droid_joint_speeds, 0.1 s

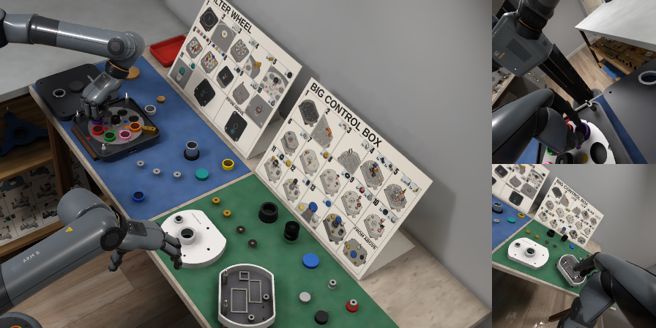R joints 72 121 -59 120 -78 59 -156, 465 -317 1073, 0 0 -100, 100 0 0, 96, tips 17 -13 122, 29 106 123, 6 107 125, -18 107 121. L joints 65 72 -58 93 123 -110 -116, 490 299 919, 0 0 -100, 92 40 0, 3, tips 17 -32 124, 25 -60 125, 6 -44 75, -13 -40 67. Torso joints 581. Base. Camera 291 -1117 2180, 30 64 -71, 93 -35 8

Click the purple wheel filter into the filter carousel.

[0.00, -0.01, 0.00, 0.00, 0.00, 0.00, 0.00, 0.00, 0.000, 0.000, 0.000, 0.000, 0.000, 0.000, 0.000, 0.000, 0.000, 0.000, 0.000, 0.000, -0.02, 0.00, 0.00, 0.01, -0.01, 0.02, -0.02, 0.97, 0.000, 0.000, 0.000, 0.000, 0.000, 0.000, 0.000, 0.000, 0.000, 0.000, 0.000, 0.000, 0.000, 0.000, 0.000, 0.00]
